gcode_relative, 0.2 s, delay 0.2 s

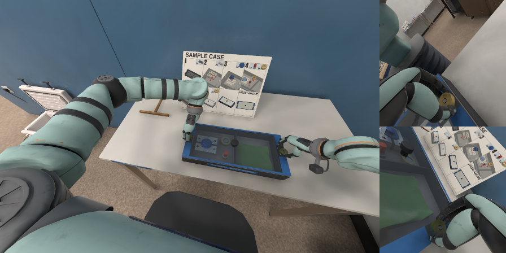R 418 -281 925, 0 1 -100, 86 51 0, 22, tips 12 21 104, 17 55 105, 3 56 106. L 401 109 924, -1 0 -100, 100 -3 -1, 22, tips 12 -22 104, 18 -55 105, 3 -57 106. Base. Head 14 49. Camera 113 20 1401, 57 16 -80, 25 -97 -2

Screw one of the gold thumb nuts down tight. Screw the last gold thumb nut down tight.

T1 G91 G1 X0.5 Y0.3 Z0.0 A0.3 B0.2 C-8.3 S7.3
T2 G91 G1 X0.4 Y0.8 Z0.6 A0.0 B0.2 C-8.2 S6.4
